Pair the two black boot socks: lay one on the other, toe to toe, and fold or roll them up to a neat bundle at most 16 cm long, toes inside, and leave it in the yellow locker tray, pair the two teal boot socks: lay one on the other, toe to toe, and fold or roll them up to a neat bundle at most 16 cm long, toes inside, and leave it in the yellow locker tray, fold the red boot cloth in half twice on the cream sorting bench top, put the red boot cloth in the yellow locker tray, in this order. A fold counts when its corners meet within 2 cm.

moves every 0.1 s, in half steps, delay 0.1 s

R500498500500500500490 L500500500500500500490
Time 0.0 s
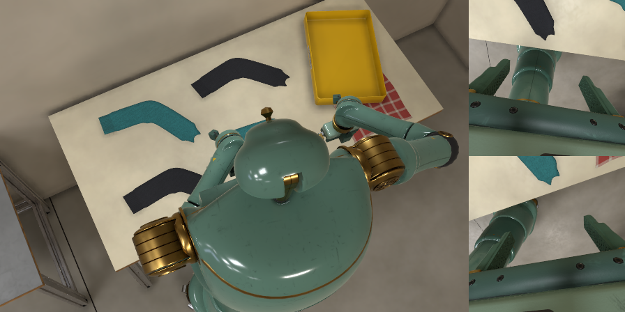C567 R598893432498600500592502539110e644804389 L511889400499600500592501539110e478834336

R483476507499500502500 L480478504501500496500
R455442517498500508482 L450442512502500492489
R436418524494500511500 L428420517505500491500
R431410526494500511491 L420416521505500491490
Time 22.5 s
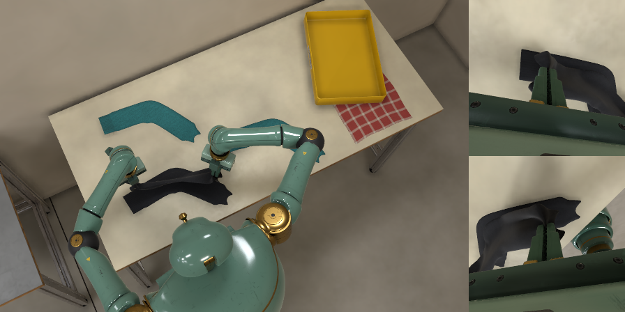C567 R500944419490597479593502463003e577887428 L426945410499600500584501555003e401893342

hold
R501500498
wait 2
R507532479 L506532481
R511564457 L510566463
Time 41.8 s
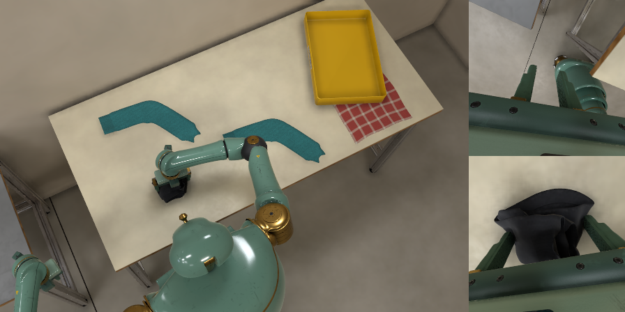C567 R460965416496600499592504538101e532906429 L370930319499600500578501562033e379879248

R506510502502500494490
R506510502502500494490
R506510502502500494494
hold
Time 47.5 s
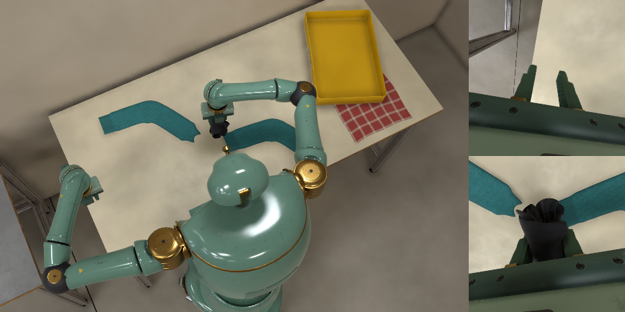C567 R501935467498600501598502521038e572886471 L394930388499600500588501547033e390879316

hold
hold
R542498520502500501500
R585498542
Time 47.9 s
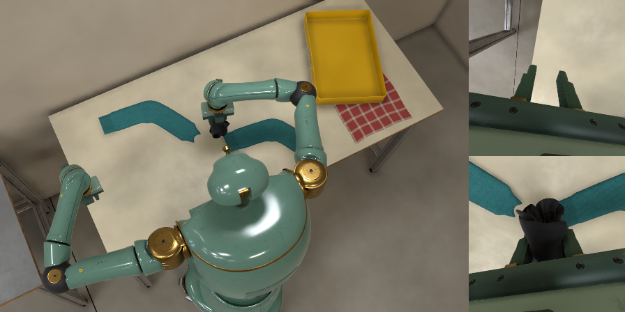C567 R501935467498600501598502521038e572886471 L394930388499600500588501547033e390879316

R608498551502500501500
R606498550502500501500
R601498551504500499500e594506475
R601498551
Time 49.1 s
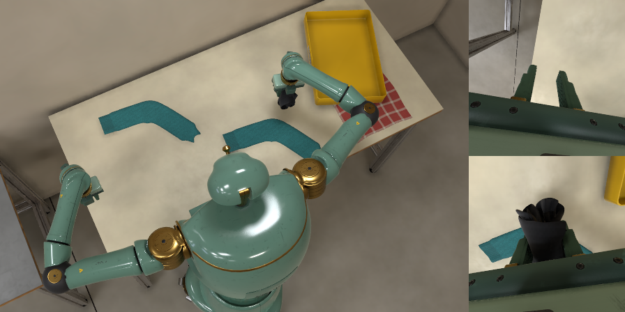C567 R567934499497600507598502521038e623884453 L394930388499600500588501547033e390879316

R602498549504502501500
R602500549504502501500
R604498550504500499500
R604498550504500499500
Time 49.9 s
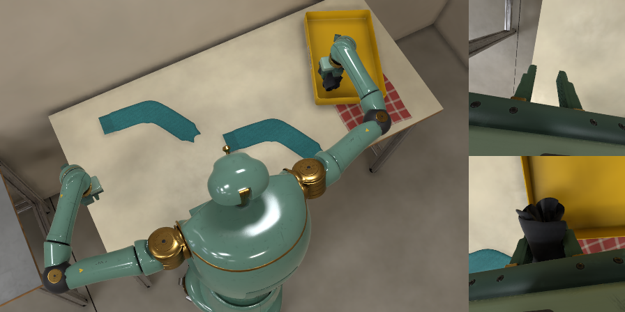C567 R610935520496599511598502521038e632882445 L394930388499600500588501547033e390879316

R541564523
R521586513
R506596506
R499594502
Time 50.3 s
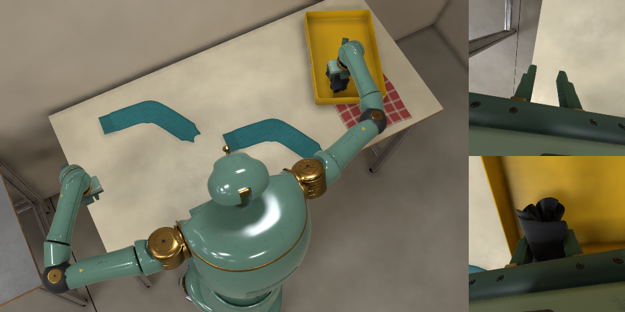C567 R618949524496599512598502521038e629886447 L394930388499600500588501547033e390879316

R496576501502500501500
R496556499502500501520
R496530499
hold
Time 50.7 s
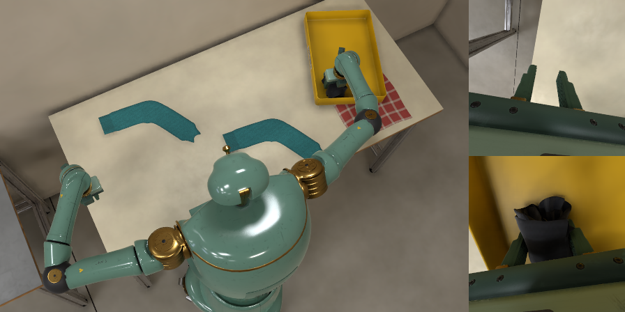C567 R618964524495599512598502521058e627891448 L394930388499600500588501547033e390879316

hold
R500500500500500500520
hold
R498500499500500500521
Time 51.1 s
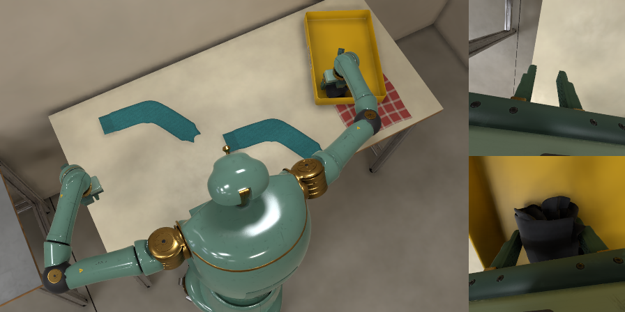C567 R618965524496599512598502521078e627892448 L394930388499600500588501547033e390879316

hold
R501494498
R501464498
R500430500
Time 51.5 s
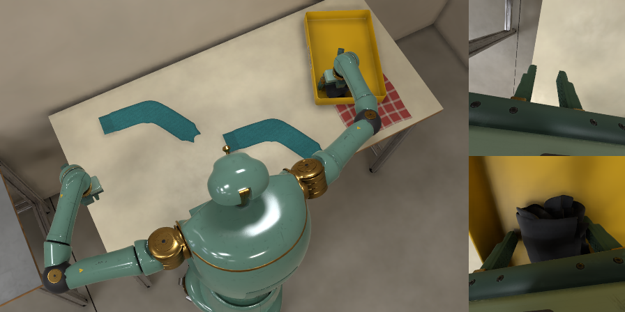C567 R618964524496599512598502521099e627892448 L394930388499600500588501547033e390879316

R502414501
R503416499
R500418500
R500422500
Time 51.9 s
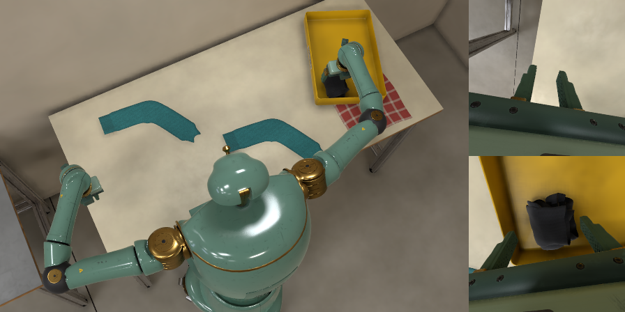C567 R618946524496599513598502521099e629886447 L394930388499600500588501547033e390879316

R500450500
R500482500
hold
hold
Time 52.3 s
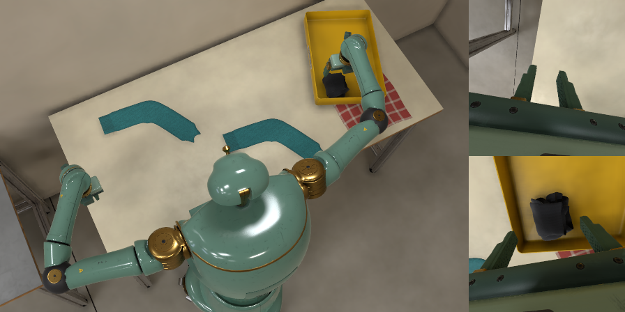C567 R618937525496599513598502521099e630884446 L394930388499600500588501547033e390879316

hold
hold
hold
R502500501
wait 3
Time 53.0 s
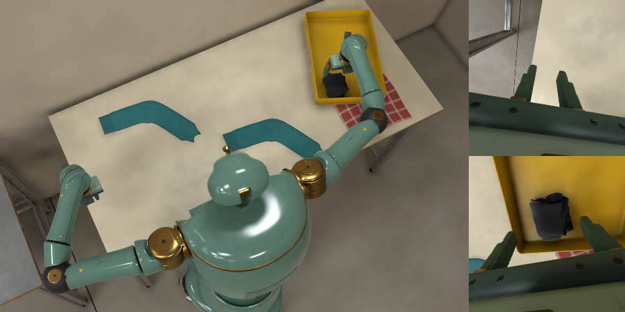C567 R618938525496599512598502521099e630884447 L394930388499600500588501547033e390879316

R457502482500508500495 L499504525504500501500
R415506465498514499490 L498508552507502504500
R396506459498516499500 L497512564509504505500
R393506460497516501494e493498508 L497514564509502505500
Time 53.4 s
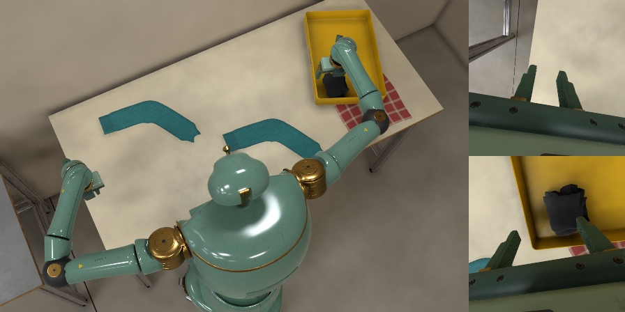C567 R607938520497599512599501515089e630884446 L394931395497600503589501546033e389880320

R396506459496516501500 L499512563509502505500
R394504458496516501495 L499510565509502505500
R394504458496516501500 L498510566509502505500
R393504460497516501495 L499512565509502505500
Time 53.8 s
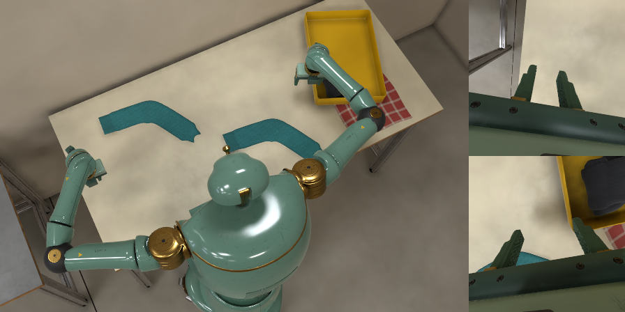C567 R584940512498599511600501503078e628884448 L393934408494599509589501545033e388883331

R394506458497516501500 L499512563509504505500
R394506458497516501495 L499510563511504504500
R394506458496516501500 L499510565511502504500
R394506458496516501495 L498512566511502506500
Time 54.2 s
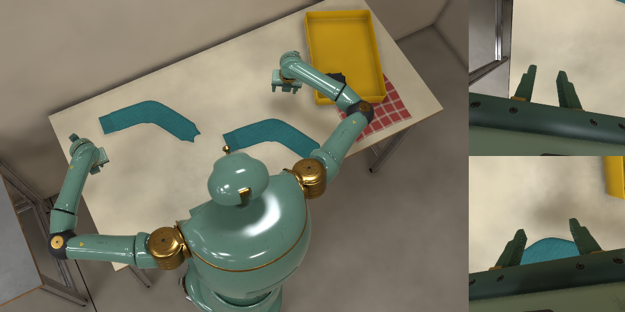C567 R562941503499600509600502491068e620887455 L393936422492598516590500543033e388886341

R396506459497516501500 L498512566509502505500
R396506459497516501495 L499510565509502505500
R396504459497516501500 L497510562511502506500
R396504459497516501494 L497512562511502506500
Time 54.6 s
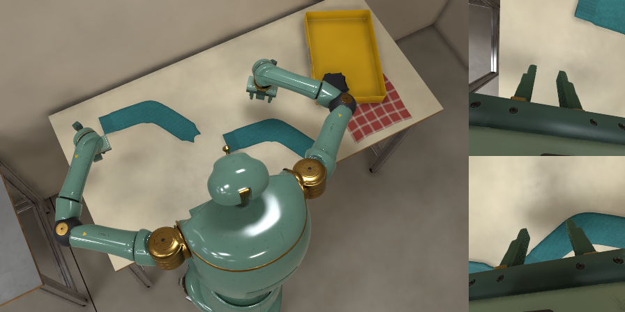C567 R539942495500600507598501479058e606890463 L393939436489597522591501542033e390890351

R396506459497516501500 L499512565509502505500
R395506461497516501495 L499512565509504505500
R395504461497516503500 L499512565511504506500
R396504459497516503495 L497510564511502504500
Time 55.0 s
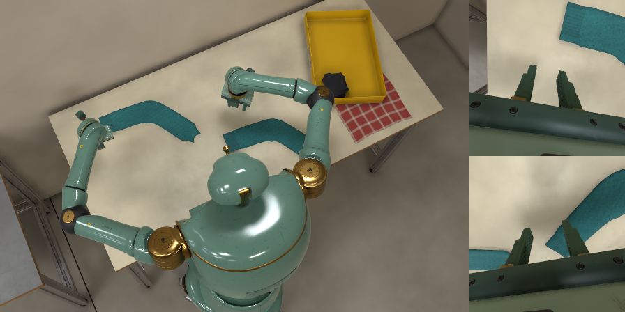C567 R517944486501600505594501467047e588890469 L392942450487595528592501540033e393893361

R398504457499516502500 L499508565511502504500
R399506460499516502495 L499510563511502506500
R397506459497516503500 L499512563509502505500
R396504459497516503495 L497512564509502505500
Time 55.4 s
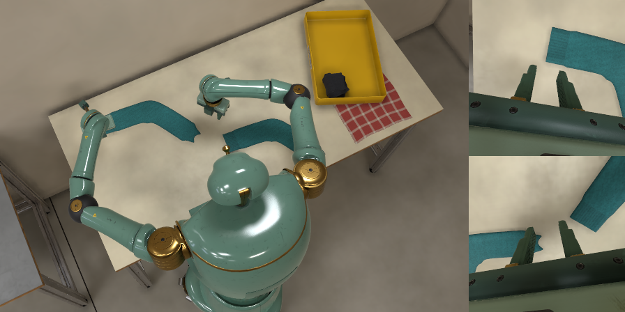C567 R495945478501600503590501456037e568890470 L392944463485593534592501539033e397896371

R396504459499516502500 L497510564511502506500
R403504461499514502500 L497510558511502506500
R439502474 L499506535
L500500513
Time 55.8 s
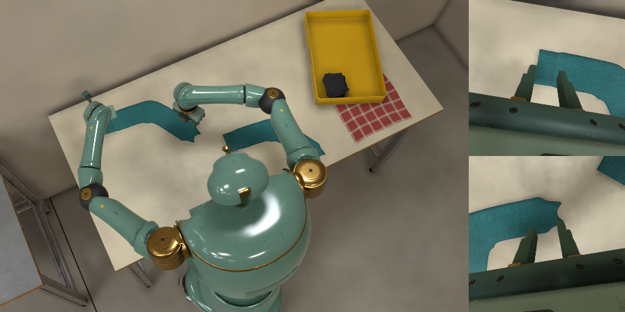C567 R473946469500600502584500446032e546889466 L391947476483590540593501538033e404898381

R500498500501502503500
hold
hold
L500500500
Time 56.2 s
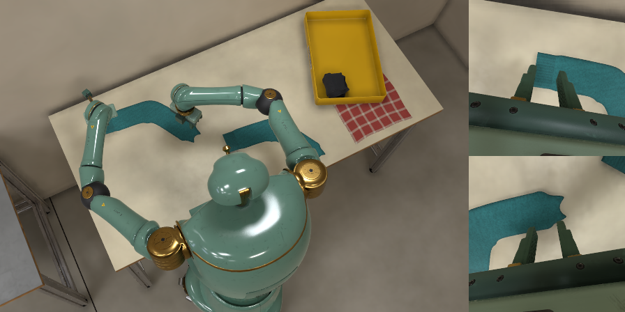C567 R473946469500600502584501445032e544889465 L391947477483590541593501538033e405898382

hold
R502498501
R502498501
R502498501
hold
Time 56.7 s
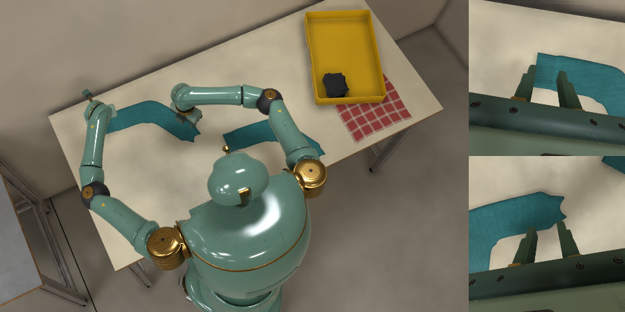C567 R473946469499600502584502446032e544889465 L391947477483590541593501538033e405898382

hold
hold
R502538501 L502536501
R504576501 L505572504500502500500
R504590499 L507584504
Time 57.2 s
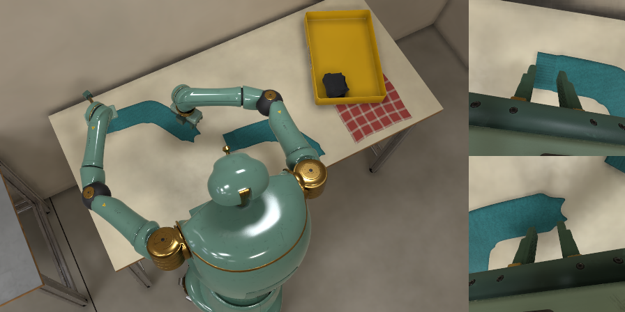C567 R473952470500600502584501446032e544891465 L391952477483590540593501537033e405899382

R504578499 L507572504
R503556497 L506552500e513516506
R503536499e500528492 L503532499
R500516500e502518494 L501516498
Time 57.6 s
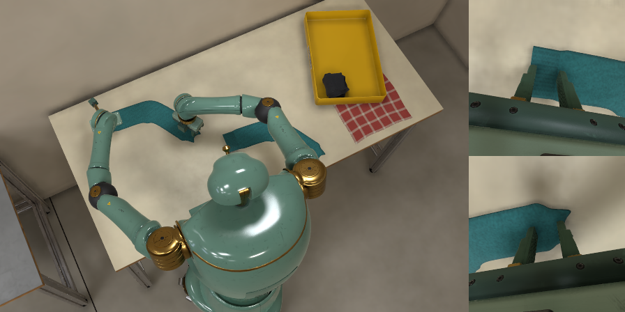C567 R474966470500600502584501446032e544900462 L393966478483590541593501537033e409905384

R500506500500502500490 L502506501500500500490
R497508501 L504506501
R494506505500500500490 L508506502500500500490
R492506506500500500490 L511506504
